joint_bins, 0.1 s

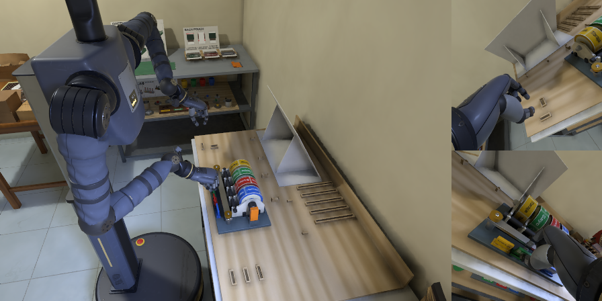R joints -11 7 -54 103 -46 -61 59, 344 27 57, 22 0 -98, 97 10 22, 0, tips 15 39 124, 16 55 125, 7 45 63, -10 43 56, -22 41 51. L joints -33 90 -31 140 -18 -57 107, 299 331 175, 9 2 -100, -99 -13 -9, 9, tips 15 -30 124, 15 -64 126, 6 -44 74, -10 -40 66, -22 -39 60. Torso joints 846. Base. Camera 358 -786 891, 4 78 -62, 100 -5 -1

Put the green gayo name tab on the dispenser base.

128 128 128 127 128 129 129 0 128 128 128 128 128 128 128 128 128 128 128 128 128 128 128 128 128 128 128 128 128 128 23 128 128 128 128 128 128 128 128 128 128 128 128 128 128 128 128 128 128 128
